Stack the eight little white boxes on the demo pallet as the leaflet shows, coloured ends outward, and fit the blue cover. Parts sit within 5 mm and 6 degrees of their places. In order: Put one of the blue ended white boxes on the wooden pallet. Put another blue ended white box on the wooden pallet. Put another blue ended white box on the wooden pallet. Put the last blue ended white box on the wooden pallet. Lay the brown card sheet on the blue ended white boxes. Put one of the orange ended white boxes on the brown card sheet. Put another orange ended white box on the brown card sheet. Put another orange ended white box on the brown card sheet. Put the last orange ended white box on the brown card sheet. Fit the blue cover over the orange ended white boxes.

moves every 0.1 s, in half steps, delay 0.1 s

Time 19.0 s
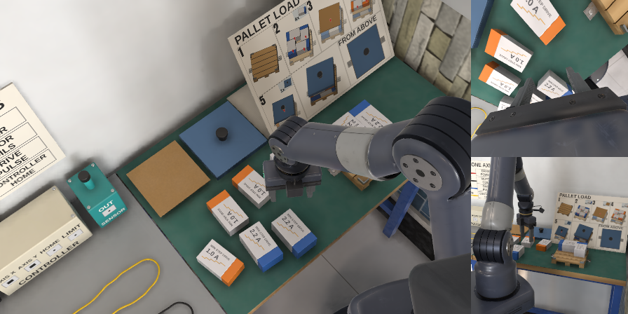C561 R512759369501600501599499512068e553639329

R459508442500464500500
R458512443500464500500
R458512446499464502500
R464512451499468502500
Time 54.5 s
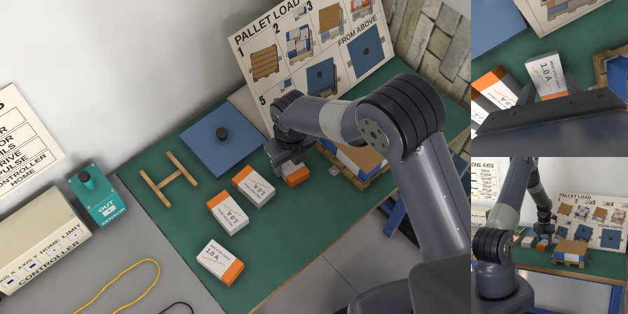C561 R514776397500600500586500551053e547654351

hold
R501472498500500500490
R505444496
R523422500500498500500
R548414506500496500500
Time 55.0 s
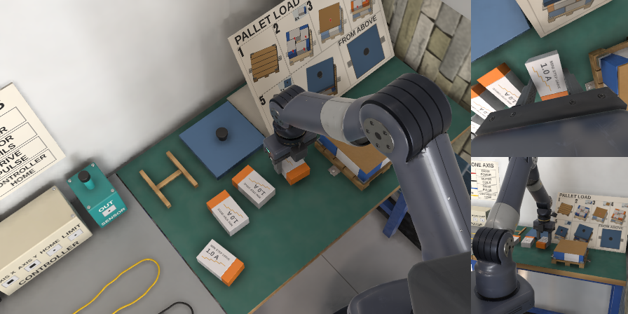C561 R514768397500600500586500551053e551649347

R576430515500494500500
R596456522500492500500
R602476527500494500500
R605484526498494499500
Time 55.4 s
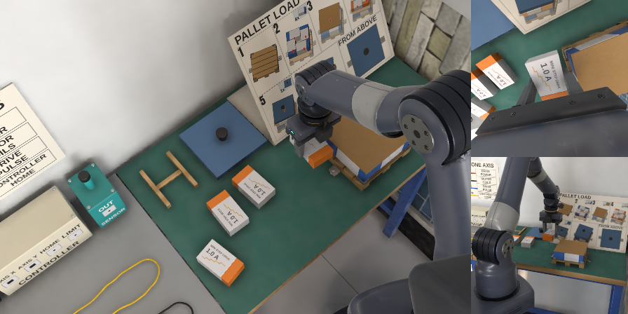C561 R531755401499600500583500555053e563642343

R606488525500494497500
R610490523501494498500
R613494522500492500500
R607500520500494500500
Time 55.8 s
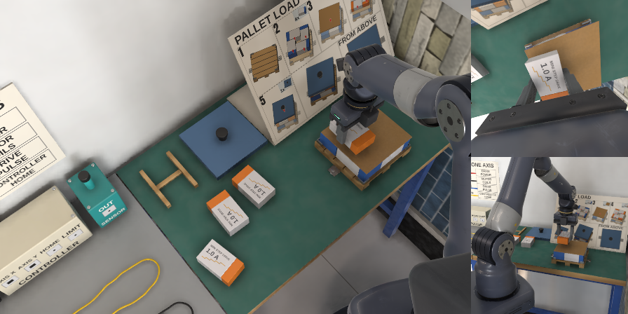C561 R551753406500600500581500559053e571641344

R587506518501496498500
R562510514
R532510507
R512508501500498500500
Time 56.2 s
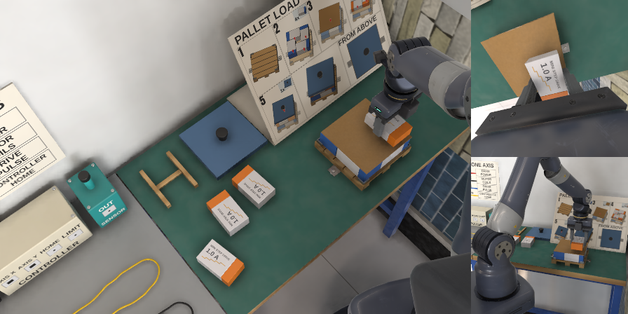C561 R570754410500600500579500561053e579641346

R501506498
hold
hold
hold
